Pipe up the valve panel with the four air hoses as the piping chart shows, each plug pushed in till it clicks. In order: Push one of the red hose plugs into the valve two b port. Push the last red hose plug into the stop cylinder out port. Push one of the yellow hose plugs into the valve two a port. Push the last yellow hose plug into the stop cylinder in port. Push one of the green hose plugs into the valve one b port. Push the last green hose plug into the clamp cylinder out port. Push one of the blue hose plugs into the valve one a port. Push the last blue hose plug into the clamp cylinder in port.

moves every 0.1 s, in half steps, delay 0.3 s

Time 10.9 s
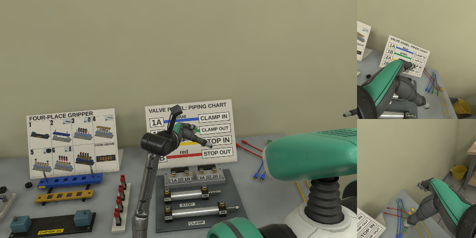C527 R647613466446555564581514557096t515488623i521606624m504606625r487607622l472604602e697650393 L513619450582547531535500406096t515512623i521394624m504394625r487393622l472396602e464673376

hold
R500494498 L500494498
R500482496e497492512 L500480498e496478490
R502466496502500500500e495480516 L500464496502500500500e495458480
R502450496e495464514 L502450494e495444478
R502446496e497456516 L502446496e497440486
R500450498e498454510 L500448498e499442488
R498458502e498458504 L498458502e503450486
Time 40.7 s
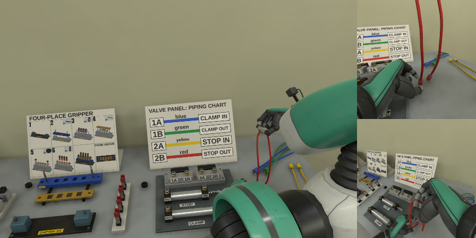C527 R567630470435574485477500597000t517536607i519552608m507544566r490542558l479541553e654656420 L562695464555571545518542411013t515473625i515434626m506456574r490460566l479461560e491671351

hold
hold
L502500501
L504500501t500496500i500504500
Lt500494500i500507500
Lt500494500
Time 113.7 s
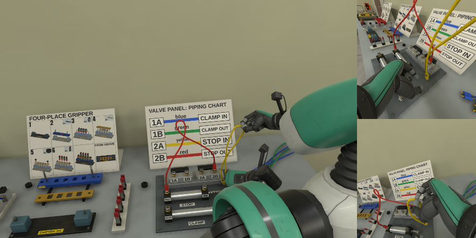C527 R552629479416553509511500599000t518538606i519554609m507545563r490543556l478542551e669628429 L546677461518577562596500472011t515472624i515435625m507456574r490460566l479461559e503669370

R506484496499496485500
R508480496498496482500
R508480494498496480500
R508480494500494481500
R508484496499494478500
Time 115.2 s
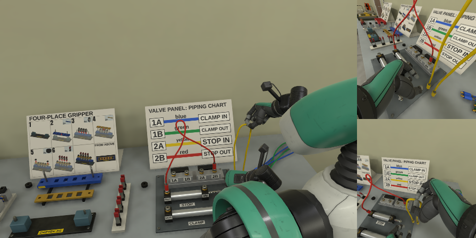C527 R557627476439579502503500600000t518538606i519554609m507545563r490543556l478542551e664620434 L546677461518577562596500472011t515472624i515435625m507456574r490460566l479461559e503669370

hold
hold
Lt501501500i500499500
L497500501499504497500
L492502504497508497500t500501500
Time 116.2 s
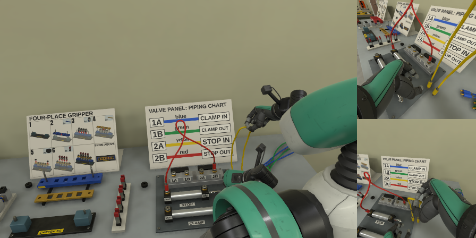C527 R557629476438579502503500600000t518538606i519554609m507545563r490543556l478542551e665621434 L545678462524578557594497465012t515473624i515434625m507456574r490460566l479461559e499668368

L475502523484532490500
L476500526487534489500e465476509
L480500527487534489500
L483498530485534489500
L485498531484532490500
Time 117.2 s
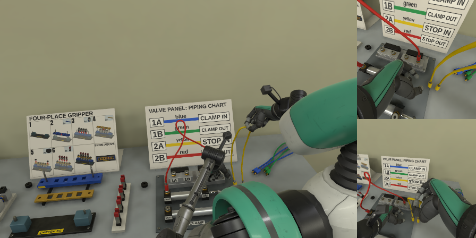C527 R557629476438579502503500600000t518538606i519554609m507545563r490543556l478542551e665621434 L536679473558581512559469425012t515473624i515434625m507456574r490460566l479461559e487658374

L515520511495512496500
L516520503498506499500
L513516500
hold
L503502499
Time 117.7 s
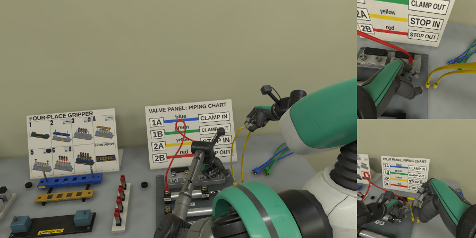C527 R557629476438579502503500600000t518538606i519554609m507545563r490543556l478542551e665621434 L538683478564577491539458418012t515473624i515434625m507456574r490460566l479461559e491654382

hold
hold
L500502500501502498500
L502506501503506497500
L508512501506512496500
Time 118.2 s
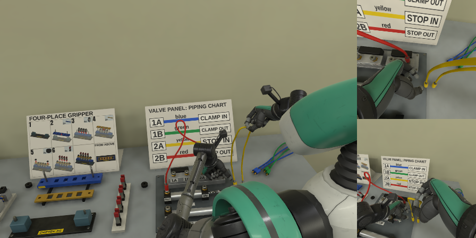C527 R557629476438579502503500600000t518538606i519554609m507545563r490543556l478542551e665621434 L540685478564577491538458418012t515473624i515434625m507456574r490460566l479461559e492655382

L513516498506514494500
L520522496504512495500
L525528496503510497500
L525528496
L521524494
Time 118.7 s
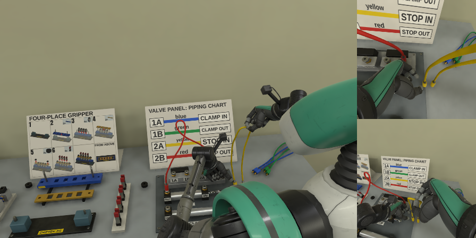C527 R557629476438579502503500600000t518538606i519554609m507545563r490543556l478542551e665621434 L542688478566575488530460413012t515473624i515434625m507456574r490460566l479461559e492656381

L516518497
L510512497
hold
L503500499
hold
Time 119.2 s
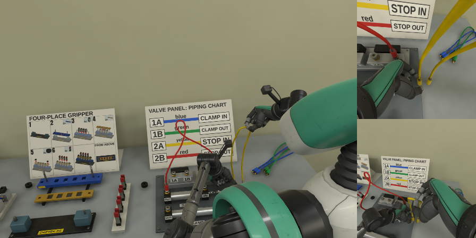C527 R557629476438579502503500600000t518538606i519554609m507545563r490543556l478542551e665621434 L547694477566574487526461412012t515473624i515434625m507456574r490460566l479461559e495658380

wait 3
L499500502
L501500504t500498500i500502500
L501500504t500496500i500504500
Lt500496500
Lt500496500i500504500
Lt500497500i500504500
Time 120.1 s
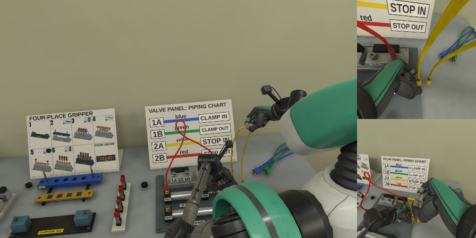C527 R557629476438579502503500600000t518538606i519554609m507545563r490543556l478542551e665621434 L548694477566574487526461412011t515472624i516435625m507456574r490460566l479461559e496658380

Lt500497500i500504500
Lt500496500i501505500
Lt500495498i501505498
Lt501489496i502511496m500500497r500500497l500500498
Lt502484494i503516493
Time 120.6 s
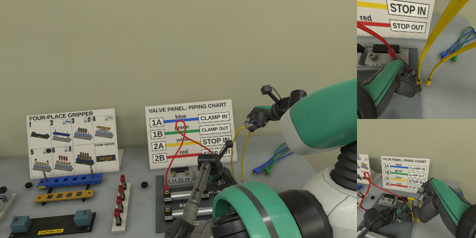C527 R557629476438579502503500600000t518538606i519554609m507545563r490543556l478542551e665621434 L548694477566574487526461412004t515467625i516440626m507456574r490460566l479461559e496658381

Lm500500497r500500497l501500497
Lm500500497r500500497
Lm500500497r500500497l501500498
Lm500500497r500500497l500500498
hold
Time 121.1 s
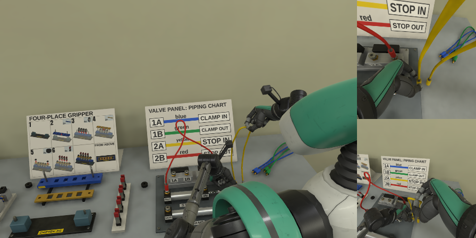C527 R557629476438579502503500600000t518538606i519554609m507545563r490543556l478542551e665621434 L548695477566574487526461412002t515466624i517442625m507456570r490460562l479461556e496658381

Lm500500497r500499497l500500498
L497492497
R497500501 L491482495t502484495m500500497l500499498
R495498502 L479468495502494501500
R493498502 L470456496505490504500m500499498r499499499l500499498
R493498502 L457454502508482509500
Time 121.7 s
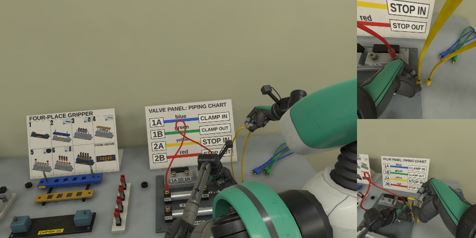C527 R557629476438579502503500600000t518538606i519554609m507545563r490543556l478542551e665621434 L547694477566574487527461412002t515466624i517442625m507456566r491460558l479460553e495658380

R492498504 L450456510511476512500e470488488
R492498504 L444458517514472515500m500500499r500499499l500499499
R492498504 L444460521516468516500
R493500502 L446464522516468516500t503487496i501514495r500498499
R493498502 L447464520516468516500t503489497i501512496
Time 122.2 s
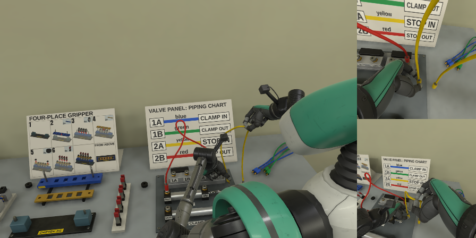C527 R555629477438579502503500600000t518538606i519554609m507545563r490543556l478542551e663621435 L537683478561579502542469415002t515465624i517441625m507455563r490459557l478459551e488656377

L447464520516468516500t502490497i501510497
R497498501 L446468522514468515500t501488496i502512496
L454478522512470515500t501487496i502514495
L465488522510474514500t501485495i502516494
L479502518509482510500
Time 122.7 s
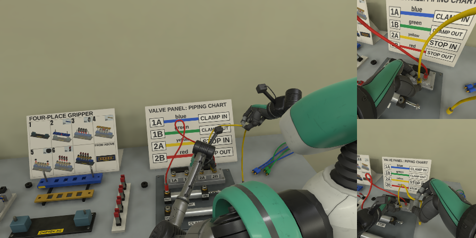C527 R553628478438579502503500600000t518538606i519554609m507545563r490543556l478542551e661621436 L523675485547584527566486426002t517465624i516441625m507455562r490457556l478458550e486655377

L492514516506490506500t501491497i502511496
L500520513t500495499i501507498
L504514508l500500501
L503506503500498500500m500500501
L502502501
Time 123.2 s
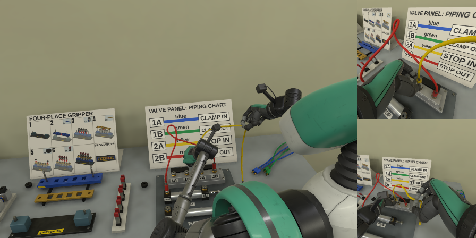C527 R553628478438579502503500600000t518538606i519554609m507545563r490543556l478542551e661621436 L515674491532585542580500440002t516465624i516441625m507455562r490457556l478458550e488655379

hold
hold
hold
hold
hold
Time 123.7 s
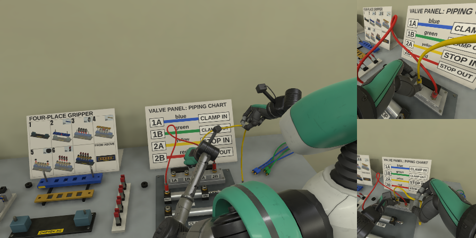C527 R553628478438579502503500600000t518538606i519554609m507545563r490543556l478542551e661621436 L515675492531585542581500441003t516466624i516441625m507455563r490457556l478458551e489655379

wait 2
L497504497505500504500
L497506497508500507500
L497508497
L498506499
L500510500
L500512500
L500512500
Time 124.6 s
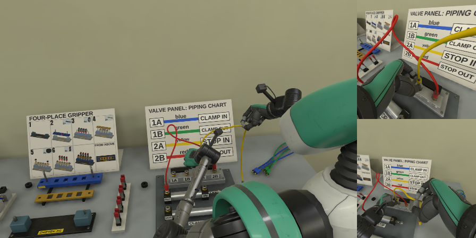C527 R553628478438579502503500600000t518538606i519554609m507545563r490543556l478542551e661621436 L514676491528584545581505441003t516466624i516441625m507455563r490457556l478458551e489656377

L500508500
hold
hold
Lt499492497i501508497
Li501507498
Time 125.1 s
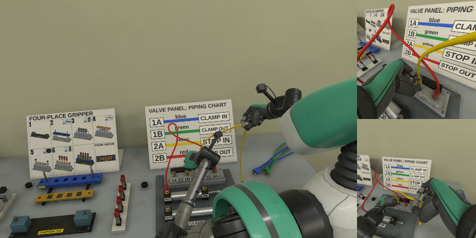C527 R553628478438579502503500600000t518538606i519554609m507545563r490543556l478542551e661621436 L514679491529584545581504441003t516466624i516441625m507455563r490457556l478458551e489657377

Lt500490497i502510497
L500502500t500493498i501507498
L501504498i501508497m500500499
L501506498t500492498i501509497l501500500
L500508500t500490497i502511496
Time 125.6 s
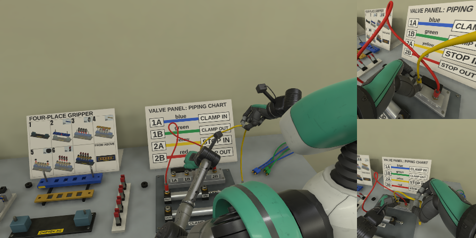C527 R553628478438579502503500600000t518538606i519554609m507545563r490543556l478542551e661621436 L514679491529584545581504441003t516466624i516441625m507455563r490457556l478458551e489657377

L500512500t500488496i502513496
L501514498t500486495i502514495e494500498
Re502494501 L501514498t501484494i503516494
L501516498t501483494i503518493
L500518500
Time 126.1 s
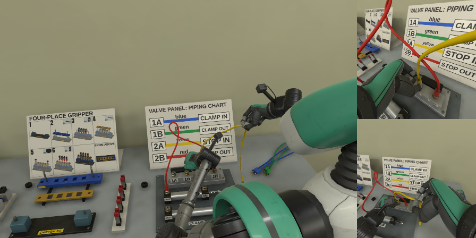C527 R553628478438579502503500600000t518538606i519554609m507545563r490543556l478542551e661621436 L514680491529584546581505441002t516465624i516441625m507455562r490457556l478458551e489657376

L502520501
L502520501
hold
hold
hold
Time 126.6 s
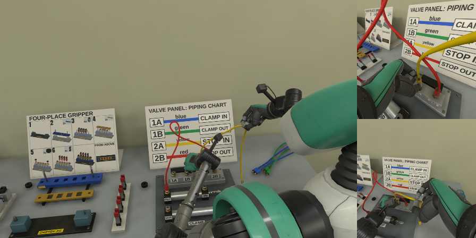C527 R553628478438579502503500600000t518538606i519554609m507545563r490543556l478542551e661620436 L514681491528584546581505441001t517465623i516441625m507455562r490457556l478458551e489657376

hold
hold
L499500502500500500500t499483494
hold
hold
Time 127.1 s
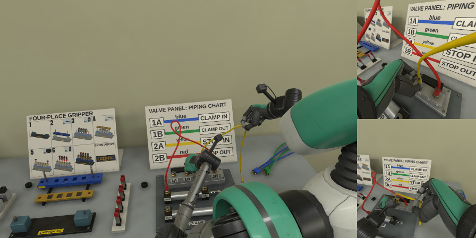C527 R553628478438579502503500600000t518538606i519554609m507545563r490543556l478542551e661620436 L514682491528584546581505441001t517465623i516441625m507455562r490457556l478458551e489658376

hold
hold
L500500500
hold
hold
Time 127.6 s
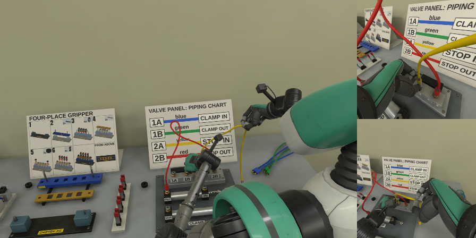C527 R553628478438579502503500600000t518538606i519554609m507545563r490543556l478542551e661620436 L514681491528584546581505441002t516465624i516441625m507455562r490457556l478458551e489658376

hold
Lt500486495i503515494
Lt500495498i501506498
Lt500501500i500499500
Lt500501500
Lt500501500i500498500
Lt500502500i500498500
Lt500504500i500496500
Li499497500
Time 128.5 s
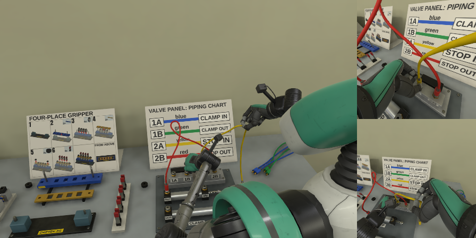C527 R553628478438579502503500600000t518538606i519554609m507545563r490543556l478542551e661620436 L514681491528584546581505441006t516468624i516439625m507455562r490457556l478458551e489658376

Li500497500m500500502r500501502l500501501
Lt500502500i500498500m500502507r500502506l500500503
Lm499501507r500501504l500501504
L498498495t499501501m499500504r500502506l501503504
L498496489498500499500t499501501m500500502r500501505l501502505
L497486478496504499500i499500500m500500502r500502503
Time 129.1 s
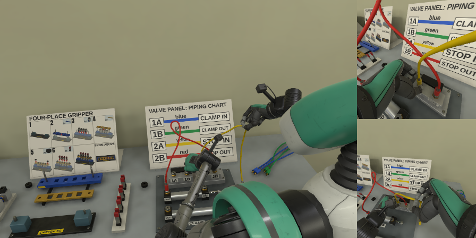C527 R553628478438579502503500600000t518538606i519554609m507545563r490543556l478542551e661620436 L514681491528584546581505441011t516472624i516434625m507457568r490458560l478459554e489658376

L496476467495508496500r500500502l500500502
L502480452494514492500m500500502l500500501
L513494443492522487500m500500502
L528512448487528483500m500500502r500500501
L543522462485530482500m500500502
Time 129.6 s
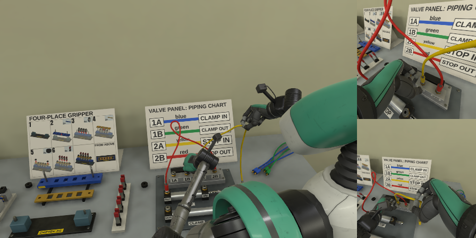C527 R553628478438579502503500600000t518538606i519554609m507545563r490543556l478542551e661620436 L514678484533585542577501437012t515473625i515434625m506457571r490460565l479461559e484658371

L561528481486532480500m500500502
L575528498486532480500e514498522
L581528511486532480500
R500500500 L580528514486532480500
L578526514487530483500
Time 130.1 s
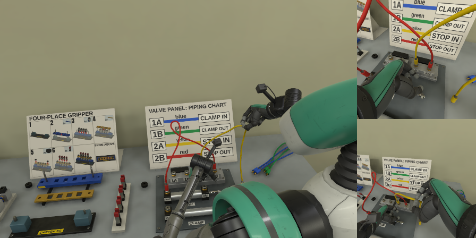C527 R553628478438579502503500600000t518538606i519554609m507545563r490543556l478542551e661620436 L526683475553582522559483421012t515473625i515434625m507457573r490460566l479461559e481658367

L572528512488526485500
L564528509491518489500
L553528505494512492500
L542528502
L530526498
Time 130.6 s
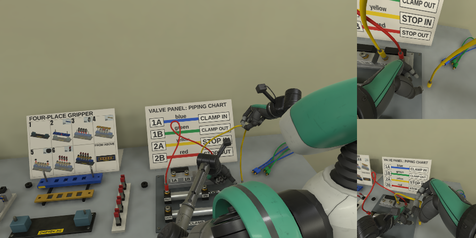C527 R553628478438579502503500600000t518538606i519554609m507545563r490543556l478542551e661620436 L546690477568574496533466412012t515473625i515434625m507457574r490460566l479461559e490658377

L518520496
L511510498
L506506500
L502502501
hold
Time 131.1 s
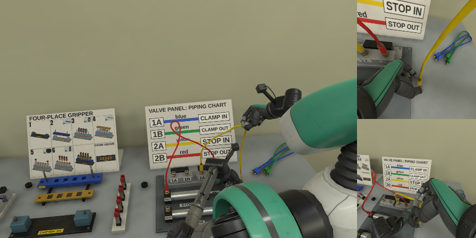C527 R553628478438579502503500600000t518538606i519554609m507545563r490543556l478542551e661620436 L555696477569572493529463411012t515473625i515434625m507457574r490460566l479461559e497660379

hold
L499500502
L499502504t500496500i500503500
Lt500494500i500505500
Lt500494500
Lt500494500i501505500
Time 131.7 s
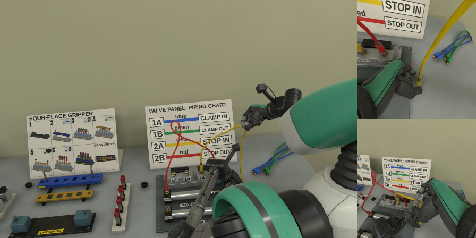C527 R553628478438579502503500600000t518538606i519554609m507545563r490543556l478542551e661620436 L556697477569572493529463412012t515473625i515434625m507457574r490460566l479461559e497660379

Lt500495500i501505500
Lt500499500i500503500
Lt501493498i501506498r500500499
Lt501486495i502512495m500500497r500500497l500500498
Lt502481493i503516494l501500497
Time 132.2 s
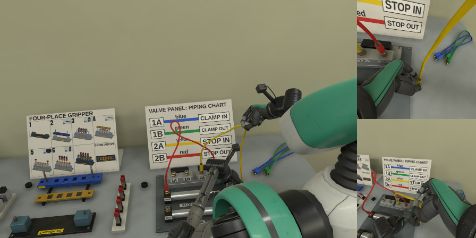C527 R553628478438579502503500600000t518538606i519554609m507545563r490543556l478542551e661620436 L556697478569572493529464412003t515466625i516439626m507457574r490460566l479461559e497660380

Lt502483493m500500497r500500497
Lt502483494i503517494m500500497r500500497l501499497
Lm500500497r500500497
Lm500500497r500500497l500500498
Lm500500497r500500497l500500498
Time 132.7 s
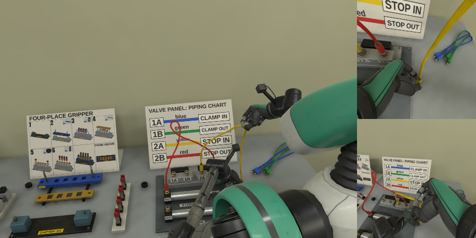C527 R553628478438579502503500600000t518538606i519554609m507545563r490543556l478542551e661620436 L556697478569572493529463412000t515464624i516440625m507457571r490460563l479461556e497660380

hold
Lm500500497r500499498l500499498
hold
hold
Rt500506497i501494496m500500501r500500501 Lm500499498r499499499l500499499
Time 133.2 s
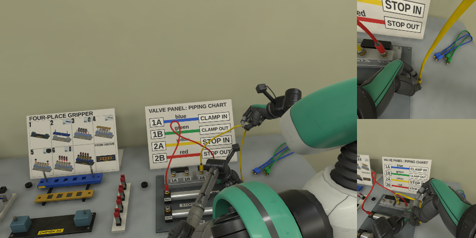C527 R553628478438579502503500600000t518538606i519554609m507545563r490543556l478542551e661620436 L556697478569572493529463412000t515464624i517440625m507457566r490460559l479460553e497660380

Rt500497501i500503498m500499505r500499504l501498502
Rt500489501i499513499m500499508r500498509l500499504
Rt499486501i498516499m499499509r500499506l500498505 Lt503484494m500499499r500499499
hold
Rt500493500m500500504r500500502l500500502
Rt500497499m500500502l501500502
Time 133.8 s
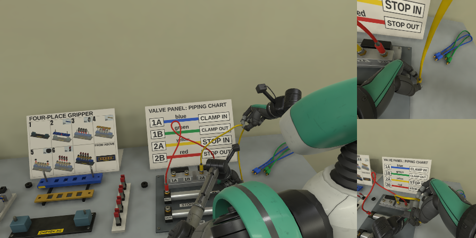C527 R553629478438579502503500600010t517529607i518565607m507544570r490541563l478540555e661620436 L556697478569572493529463412001t515464624i517440625m507455563r490458557l478459551e497660380

hold
Rr500499501l500500502
Rr500499501l500500502
R503496499
R504488499
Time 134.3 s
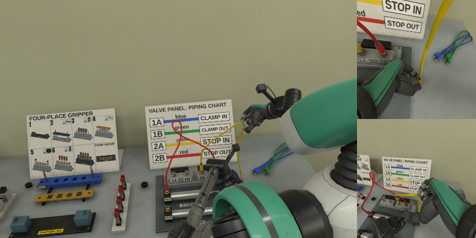C527 R553628478438579502503500600019t517523606i517570607m506543574r490540565l478539558e661620436 L556697478569572493529463412001t516464624i517440625m507455562r490458556l478459551e497660380

R511476498 L502494501
R522462497 L500486500
R537456496 L494470500502502501500
R551458492 L482456496504502501500
R568474485 L468440493508502503500
R581494479 L454428486513502505500
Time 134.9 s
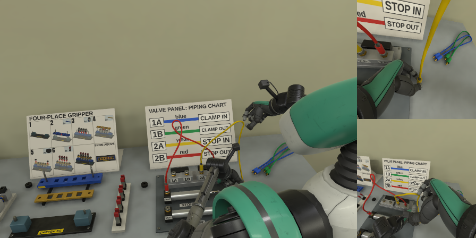C527 R556624478438579502503500600019t517523606i517571607m506543574r490540566l479539559e663619435 L556696478569572493529463412001t516464624i517440625m507455562r490458556l478459551e497660380

R584508476 L443422483517504506500e445482475
R579514474 L436424478517504506500e440480471
R560510478 L429432478517506506500
R539506486 L424448476517506506500
R522502493 L417466476519506506500t503484494r500499499
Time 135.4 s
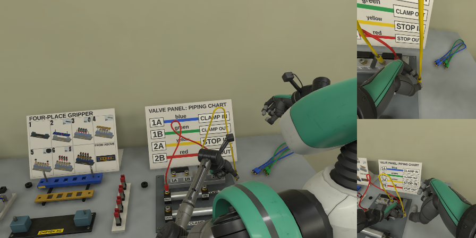C527 R574619474438579502503500600019t517523606i517571607m506543574r490540566l479539559e679615425 L546680476567575498528473408001t516464624i517440625m507455562r490458556l478459551e488657376

L415488477519504506500
L420508479517504506500
L431520481515504505500
L452526486511502504500
L477530494506502502500
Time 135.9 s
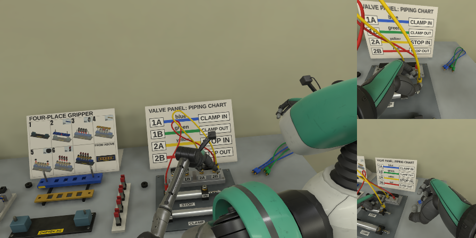C527 R583621470438579502503500600019t517523606i517571607m506543574r490540566l479539559e688611414 L523669470562578510525492404001t517464624i517440626m507455562r490457556l478459551e473653361

L494528498
L504522499
L506512502
hold
hold
